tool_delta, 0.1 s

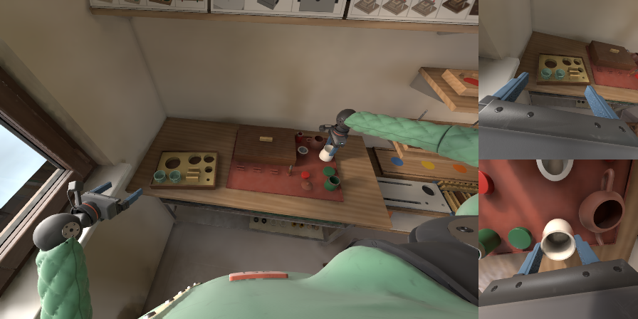R 486 782 674, 0 100 0, 2 0 100, 61. L -398 580 320, 19 50 84, 98 0 -22, 110. Base. Head -13 52. Camera 867, 0 79 61, 100 0 0

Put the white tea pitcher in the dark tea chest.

R501499473500500500495 L500500500500500500500 B500500500 E501500
